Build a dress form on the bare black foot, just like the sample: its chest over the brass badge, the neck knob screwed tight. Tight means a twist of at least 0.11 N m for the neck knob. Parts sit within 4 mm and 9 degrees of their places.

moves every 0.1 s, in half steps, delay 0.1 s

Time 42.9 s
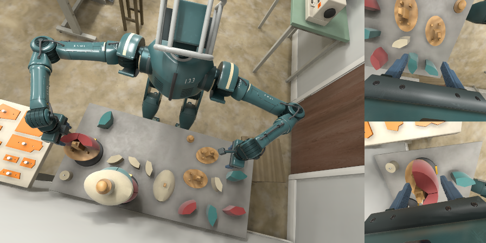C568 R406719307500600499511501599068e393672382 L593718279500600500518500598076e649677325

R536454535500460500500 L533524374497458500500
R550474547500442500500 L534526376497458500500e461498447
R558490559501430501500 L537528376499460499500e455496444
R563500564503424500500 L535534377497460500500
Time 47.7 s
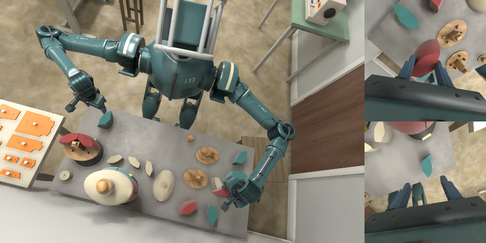C568 R437713338500600500408500540068e393675397 L583722252501600499457501590046e635676306

L419468583501504501500
L431474570
L445480552
L463486536e485486489
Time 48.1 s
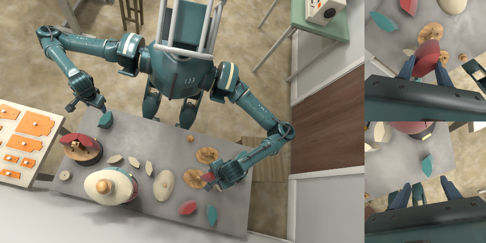C568 R437713338500600500408500540068e393675397 L569716266500600499459501591046e633675305

L477490523
L491494511
hold
hold
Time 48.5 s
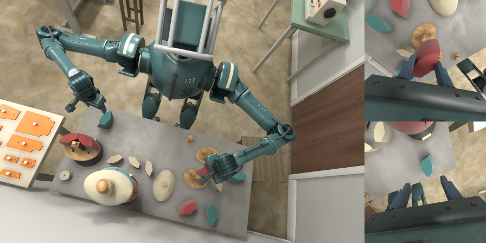C568 R437713338500600500408500540068e393676397 L565715270500600500459500591046e631673304

B499500499
B498496494
B497489484
B495481473
B492475464
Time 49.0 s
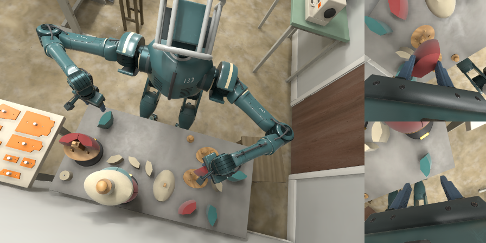C568 R433713343500600500410500543068e389676406 L559715271500600500462500592046e624673301

B490471457
B490469454
B490468454
B491471458
